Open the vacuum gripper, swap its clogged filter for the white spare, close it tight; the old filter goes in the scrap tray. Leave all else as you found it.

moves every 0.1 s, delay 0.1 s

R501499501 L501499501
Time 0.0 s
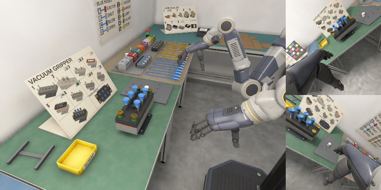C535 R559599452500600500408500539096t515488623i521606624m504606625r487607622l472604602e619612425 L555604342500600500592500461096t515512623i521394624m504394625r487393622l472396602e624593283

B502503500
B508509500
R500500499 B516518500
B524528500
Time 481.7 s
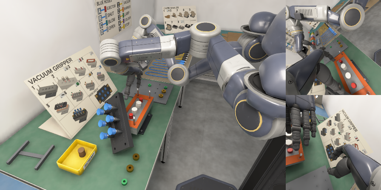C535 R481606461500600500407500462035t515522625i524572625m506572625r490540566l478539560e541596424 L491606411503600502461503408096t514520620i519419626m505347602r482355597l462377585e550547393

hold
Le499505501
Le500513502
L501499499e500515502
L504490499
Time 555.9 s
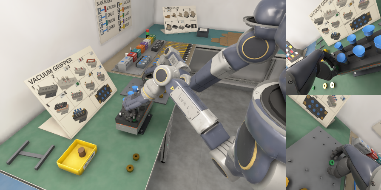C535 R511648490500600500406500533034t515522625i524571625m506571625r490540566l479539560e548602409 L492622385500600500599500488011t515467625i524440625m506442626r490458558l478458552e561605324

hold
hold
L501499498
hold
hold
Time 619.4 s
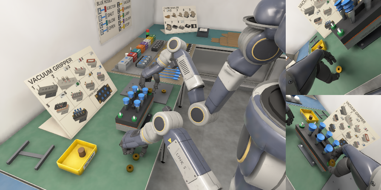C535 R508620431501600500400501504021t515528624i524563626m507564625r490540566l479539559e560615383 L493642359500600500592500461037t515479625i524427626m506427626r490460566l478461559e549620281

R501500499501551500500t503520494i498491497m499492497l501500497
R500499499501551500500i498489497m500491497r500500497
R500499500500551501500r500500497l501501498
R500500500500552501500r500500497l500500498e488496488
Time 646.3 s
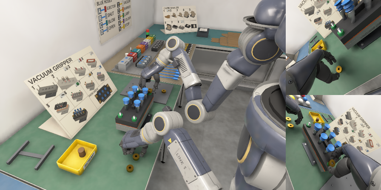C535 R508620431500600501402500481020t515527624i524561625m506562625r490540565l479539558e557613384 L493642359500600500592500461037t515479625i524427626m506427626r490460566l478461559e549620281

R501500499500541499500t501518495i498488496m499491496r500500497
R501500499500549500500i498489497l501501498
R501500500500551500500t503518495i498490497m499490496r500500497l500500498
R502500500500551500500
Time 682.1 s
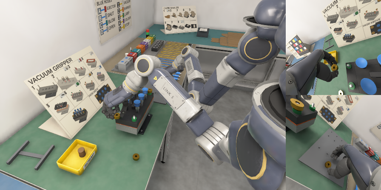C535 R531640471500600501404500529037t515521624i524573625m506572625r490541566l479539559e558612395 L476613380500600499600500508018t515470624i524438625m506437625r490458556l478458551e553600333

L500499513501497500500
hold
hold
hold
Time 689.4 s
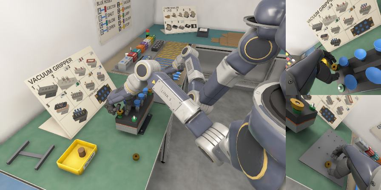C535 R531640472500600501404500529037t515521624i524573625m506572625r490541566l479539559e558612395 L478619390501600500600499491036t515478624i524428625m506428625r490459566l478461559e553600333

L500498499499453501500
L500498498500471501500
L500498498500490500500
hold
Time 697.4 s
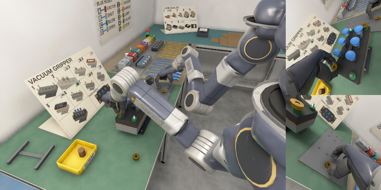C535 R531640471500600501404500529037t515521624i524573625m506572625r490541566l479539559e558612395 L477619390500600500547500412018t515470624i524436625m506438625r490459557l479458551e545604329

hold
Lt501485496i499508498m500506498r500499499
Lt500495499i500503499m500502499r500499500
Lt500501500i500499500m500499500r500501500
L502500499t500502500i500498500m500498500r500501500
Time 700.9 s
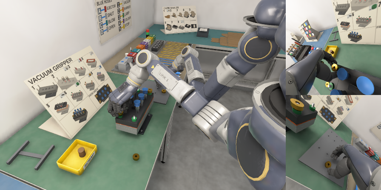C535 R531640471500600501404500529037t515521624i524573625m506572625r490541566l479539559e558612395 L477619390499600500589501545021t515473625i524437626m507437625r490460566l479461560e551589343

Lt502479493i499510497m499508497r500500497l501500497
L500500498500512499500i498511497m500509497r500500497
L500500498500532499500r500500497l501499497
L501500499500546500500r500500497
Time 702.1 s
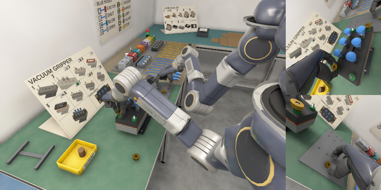C535 R531640471500600501404500529037t515521624i524573625m506572625r490541566l479539559e558612395 L477619390499600500549500413018t515470624i523436626m506438625r490459557l479459552e546603330

hold
Lr500499499
Lt501490497i500506498m500504498
Lt501500500i500499500m500501500r500501500
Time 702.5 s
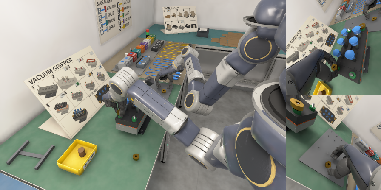C535 R531640471500600501404500529037t515521624i524573625m506572625r490541566l479539559e558612395 L477619390499600500545500411018t514470624i523437626m506438625r490458556l478458551e545603330

L502500499500500500500t500501500i500498500m500499500r500501501
Lt500502500i499497500m500497500
Lt500503500i500496500m500496500
Lt501507500i500493500m500492500r500500502l500501501
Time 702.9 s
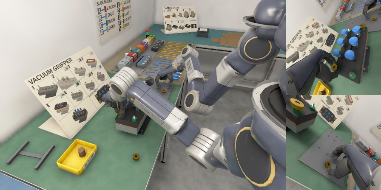C535 R531640471500600501404500529037t515521624i524573625m506572625r490541566l479539559e558612395 L477619390499600500545500411023t514472624i523434626m506435625r490459557l478458551e545603330

Lt501505500l501503503
Li500497500m500496500r500501506l500502505
Lr500501504l500501503
Ll500500502
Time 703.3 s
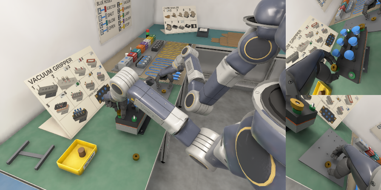C535 R531640471500600501404500529037t515521624i524573625m506572625r490541566l479539559e558612395 L478620390500600500545500411035t515478624i523428626m506428625r490459560l479461554e545603330

L500500499500488500500r500500502l501500502
L500500499500467500500
L501499499500453500500r500500502l500500502
L501498499500449501500r500500502l500500502
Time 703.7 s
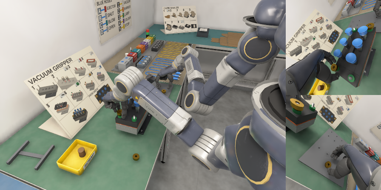C535 R531640471500600501404500529037t515521624i524573625m506572625r490541566l479539559e558612395 L477620390500600499565499424035t515478624i523428626m506428625r490460564l479461557e549603330

L501498499500449501500r500500502
L500499499500449500500e508479522
L500499499500449500500
L501498500499449501500
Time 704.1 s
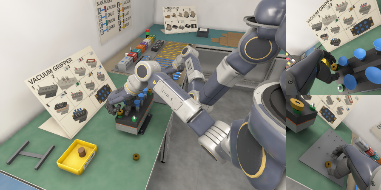C535 R531640471500600501404500529037t515521624i524573625m506572625r490541566l479539559e558612395 L478620390501600500600499491035t515478624i523428626m506428625r490460566l479461559e555598335

L500498499499460501500
L500498498500481501500
L500498498
hold
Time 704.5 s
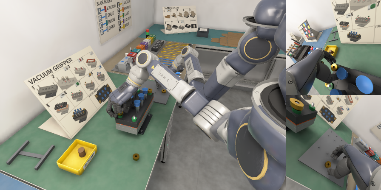C535 R531640472500600500404500529037t515521624i524573625m506572625r490541566l479539559e558612395 L477620390500600500589500545035t515478624i523428626m506428625r490460566l479461559e552589344

hold
hold
Lt500496500i500505500m500504500
Lt500495500i500506500m500505500
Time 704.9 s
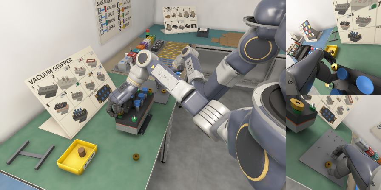C535 R531640471500600500404500529037t515521624i524573625m506572625r490541566l479539559e558612395 L477619390500600500589500545035t515478624i523428626m506428625r490460566l479461559e551589344

Lt500495500i500506500m500505500
Lt500496500i500506500m500505500
Lt500496500i500506500m500505500
Lt500496500i500502500m500505500
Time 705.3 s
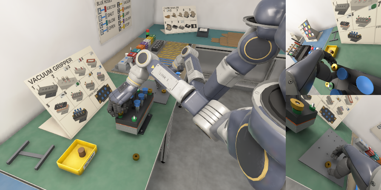C535 R531640471500600501404500529037t515521624i524573625m506572625r490541566l479539559e558612395 L477619390500600500589500545022t515473624i524435626m506435625r490460566l479461559e551588344

L501500499500503500500t500501500m500502500
L501501499500522500500t500493498i499506498m500503498r500500499
L501501499500542499500t501485496i499510497m500506497r500500497l500500498
L502500499500550500500t501484495i499510497l501500497e510525476
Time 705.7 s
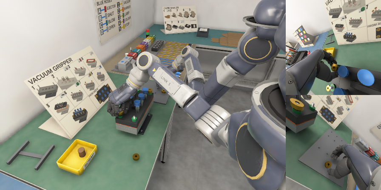C535 R531640472500600500404500529037t515521624i524573625m506572625r490541566l479539559e558612395 L477620390500600499597500523020t515471624i524436626m506437625r490460565l479461559e553591341

L501500499500551500500t501484495i499511497m500507498r500500497
L501500499500551500500t502483494i498512496m499508497r500500497l501499497
L501500499501551500500t502482494
L501500499501551500500r500500497l500500498
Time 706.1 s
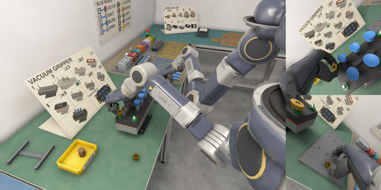C535 R531640471500600500404500529037t515521624i524573625m506572625r490541566l479539559e558612395 L477620390500600499586500448018t515470624i524437626m506437625r490460561l479460555e554601332

L502500499500548500500l500500498e478501501
L502500499500530500500r500499497l500500498
L501500499501510500500
Lt502484496i498510497m500506498r500499498l500499498
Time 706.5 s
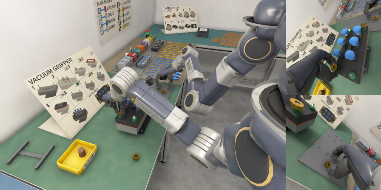C535 R531640471500600501404500529037t515521624i524573625m506572625r490541566l479539559e558612395 L477620390499600500546500411018t515470624i524437626m505438625r490459558l479460553e546603331

Lt503482495i498511497r500499498
Lt502489497i499508498m500504498r500499499
Lt501496499i500503499m500502499r500500501l500500501
Lt500501500i500499500m500499500l500501501
Lt500502500i500498500m500498500
Lt500503500i500497500m500497500
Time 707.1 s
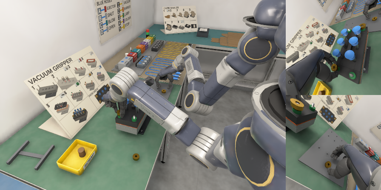C535 R531640471500600501404500529037t515521624i524573625m506572625r490541566l479539559e558612395 L477620390499600500546500411021t515472624i524436626m505437625r490459558l478460552e546603331

Lt500504500i500496500m500496500
L501499499t500506500i500493500m500492500r500500502l500500502
Lt500504500m501494500l501501505
Lr500501506
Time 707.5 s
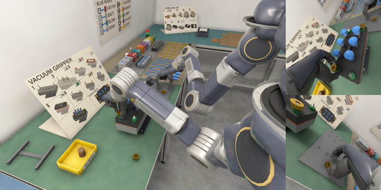C535 R531640471500600500404500529037t515521624i524573625m506572625r490541566l479539559e558612395 L478620390500600500546500411033t514477624i524430626m506430625r490459559l478460553e546603331

Ll500500502
L500499499500497500500r500501504l500500502
L500500499500479500500
L501500498500459500500r500500502l500500502
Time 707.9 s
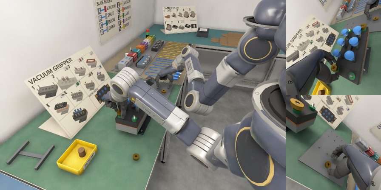C535 R531640471500600501404500529037t515521624i524573625m506572625r490541566l479539559e558612395 L477620390500600500551500414036t514479624i524428626m506428625r490460564l479461558e546603331

L501499498500450500500l500500502
L501498499500448500500e518486513
L500498500500449501500
L500499500499449501500
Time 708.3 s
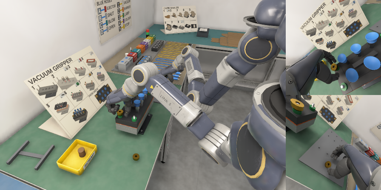C535 R531640471500600501404500529037t515521624i524573625m506572625r490541566l479539559e558612395 L478620390501600500596499472036t514479624i524428626m506428625r490460566l479461560e555601332

L500499499499448500500
L500498499500452501500
L500498499500471501500
L500498498500490501500
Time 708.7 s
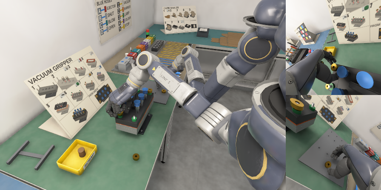C535 R531640472500600501404500529037t515521624i524573625m506572625r490541566l479539559e558612395 L477620391500600500591500542036t514479624i524428626m506428625r490460566l479461560e553590343

hold
hold
hold
hold
Lt501495500i500507499m500504500
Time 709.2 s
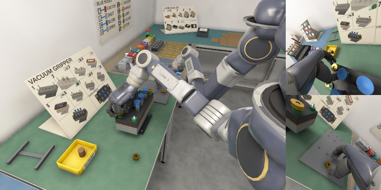C535 R531640471500600501404500529037t515521624i524573625m506572625r490541566l479539559e558612395 L477619390499600500589501545036t514479624i524428626m506428625r490460566l479461560e552588344

hold
Lm500504500
Lt500496500i500504500m500504500
Lm500504500
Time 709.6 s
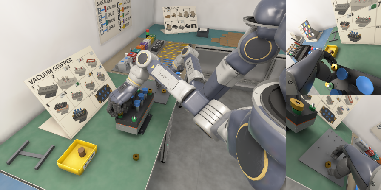C535 R531640471500600501404500529037t515521624i524573625m506572625r490541566l479539559e558612395 L477619390500600500589500545025t515474624i524434625m506433625r490460566l479461560e552588344

Lt500496500i500504500m500504500
Lt500501500i500499500m500504500
Lt500499500i499501500m500499500
Lt501492498i499504499m500502499r500500499l500500499
Lt501485496i499508498m499506497r500500497l501500497
L501500499500512499500
L501500499500532499500i499508498m500507498r500500497l501499497e512518484
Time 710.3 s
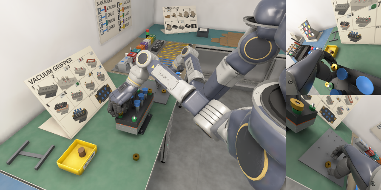C535 R531640471500600501404500529037t515521624i524573625m506572625r490541566l479539559e558612395 L477619390500600500589500545020t515471624i524436625m506436625r490460565l479461559e552588344

L501500499500546500500t501487496r500500497l501500497
L501500499500551500500t501486496i499509497l500500498
L501501499500552500500t502484495i498510497m500507497r500500497l500500498
L501501499500551500500t502482495i498511497m499509497l500500498
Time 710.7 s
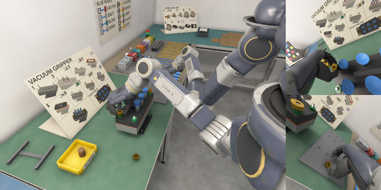C535 R531640471500600501404500529037t515521624i524573625m506572625r490541566l479539559e558612395 L477620390501600499599499485018t515470624i524436625m506437625r491460561l479461555e556598335

L501500499500551500500t502482494r499500497l500499498
L501501499501551500500m500508497r499499498l500499498e479503499
L501500499501540500500
L502500499501519500500
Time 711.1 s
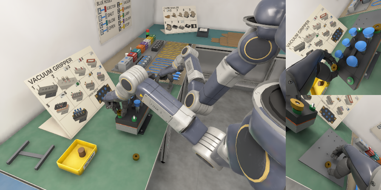C535 R531640471500600501404500529037t515521624i524573625m506572625r490541566l479539559e558612395 L477620390500600499560500420018t515470624i524437625m506438625r490460558l479460552e549602331

Lr500499499l500499499
hold
hold
Lt501490498i499505499m500504499
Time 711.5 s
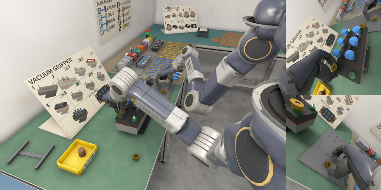C535 R531640471500600501404500529037t515521624i524573625m506572625r490541566l479539559e558612395 L477620390499600500545501411018t515470624i524437625m506438625r490459557l478459551e547602331

Lt501500500i500501500m500501500l500501500
Lt500502500i500499500m500499500
Lt500502500i500497500m500497500
Lt500503500i500496500m500496500
Lt500506500i500493500m500493500r500501502l501500502
Lt501505500m500493500r500503503l501501503
Lm500496500r500501506
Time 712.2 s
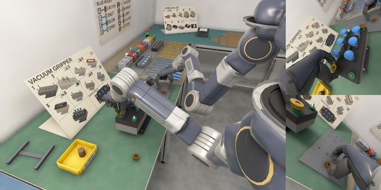C535 R531640471500600500404500529037t515521624i524573625m506572625r490541566l479539559e558612395 L478620390499600500546501411029t514475624i524431626m506432625r490459557l478460552e547602331

Lr500500504l500501505
Lr500500503
L500499499500489500500r500500502l500500503
L500500499499468500500r500500502l500500502
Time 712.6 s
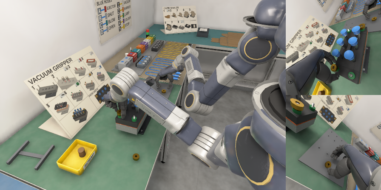C535 R531640471500600501404500529037t515521624i524573625m506572625r490541566l479539559e558612395 L478620390500600500546500411035t515478624i524428626m506428625r490460563l478461557e547602331

L501500499500453500500r500500502
L501498499500449500500e521491508
L501498499500449501500r500499501
L500499499500449501500r500499501
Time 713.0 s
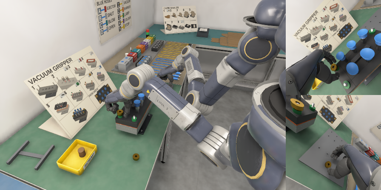C535 R531640471500600501404500529037t515521624i524573625m506572625r490541566l479539559e558612395 L478620390501600500589499454035t515478624i524428626m506428625r490461565l478461559e555601332

L499499499500448500500
L500499499499448500500
L500498498499460501500
L500498498500481501500
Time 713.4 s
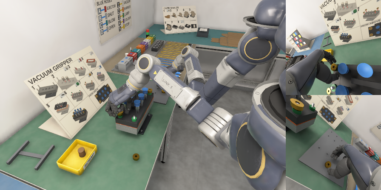C535 R531640471500600501404500529037t515521624i524573625m506572625r490541566l479539559e558612395 L478620390501600500595499530035t515478624i524428626m506428625r490460566l478461559e554591342

L500499498
hold
hold
hold
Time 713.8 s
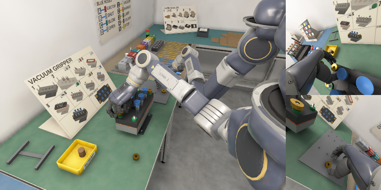C535 R531640471500600501404500529037t515521624i524573625m506572625r490541566l479539559e558612395 L477620390500600500589500546035t515478624i524428626m506428625r490460566l478461559e552588344

Lt500496500i500505500m500504500
Li500506500m500505500
Lt500496500i500506500m500505500
Lt500496500i500506499m500505500
Li500506500m500505500
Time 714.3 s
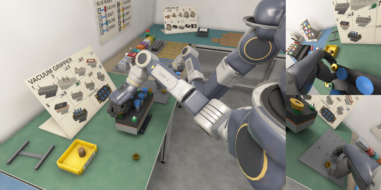C535 R531640471500600500404500529037t515521624i524573625m506572625r490541566l479539559e558612395 L477620390500600500589500546026t515475624i524434626m506433625r490460566l478461559e552588344

Lt500496500i500501500m500505500
Lt500499500m500505500
Lt500494499i499505499m500503499r500500499
Lt501488496i499509497m500505497r500500497l501499498
Lt501486496i499509497m500506497
L501499499500504500500t501486496i499510497m499507497r500500497l501499497
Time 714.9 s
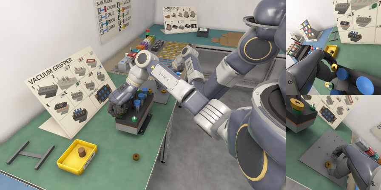C535 R531640471500600501404500529037t515521624i524573625m506572625r490541566l479539559e558612395 L477620390500600500589500546019t515471624i524437626m507437625r490460564l479460558e552588344

L501500499500522500500r500500497e510511490
L502500499500541500500r500500497l500500498
L502500499500549500500t502486496r500500497l500500498
L501500499500551500500t502484496i497511497m500508497l500500498
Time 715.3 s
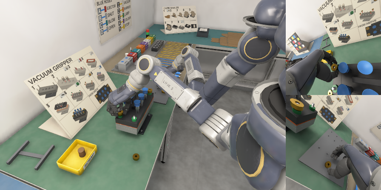C535 R531640471500600501404500529037t515521624i524573625m506572625r490541566l479539559e558612395 L477620390500600499600500505018t515470624i525437626m506438625r490460561l479460555e556593339

L501500499500552500500t502483495i497513497m500509497r500499497l500499498
L501500499501552500500t501482494i498513496m500509496l500499498
L501501499501551500500l500499498e481506496
L501501499500548500500t502481494r500499498
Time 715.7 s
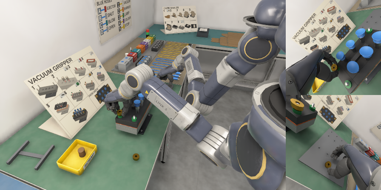C535 R531640471500600501404500529037t515521624i524573625m506572625r490541566l479539559e558612395 L477620390500600500574500433017t515470624i524437626m505438625r490459558l479459552e553601332

L501500499500530500500
hold
Lm500508497r499499499
hold
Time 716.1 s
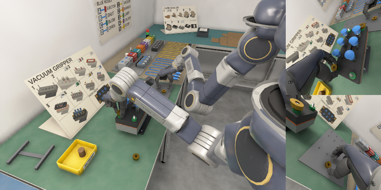C535 R531640471500600501404500529037t515521624i524573625m506572625r490541566l479539559e558612395 L477620390499600500546500411017t515471624i525438626m505439625r490458556l478458551e547602332

Lt501485496i498509497m500506498
Lt500495499i499503499m500502499r501500500
Lt500501500i500499500m500499500
Lt500502500i500498500m500498500
Lt500503500i500497500m500497500
Lt500504500i500496500m500496500
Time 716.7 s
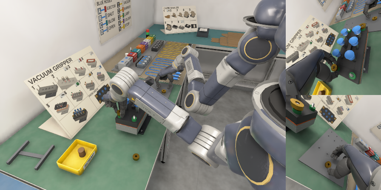C535 R531640471500600501404500529037t515521624i524573625m506572625r490541566l479539559e558612395 L477620390499600500546500411021t515473624i525436626m505437625r491458556l478458551e547602332

Lt500506500i500492500m500492500r499502504l501502502
Lt500504500i499494500m501493500r499501503l500502505
Lr499501507l500500504
Ll500501503
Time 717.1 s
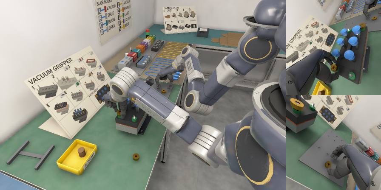C535 R531640471500600500404500529037t515521624i524573625m506572625r490541566l479539559e558612395 L477620390500600500546500411034t515478624i525429626m506429625r490459559l479460554e547602332

L501499499500497500500r500500503l500500502
L501499499500479500500r500500502
L501499498500459500500r500500502l500500502
L501499498500450500500r500500502l501501502e524493505
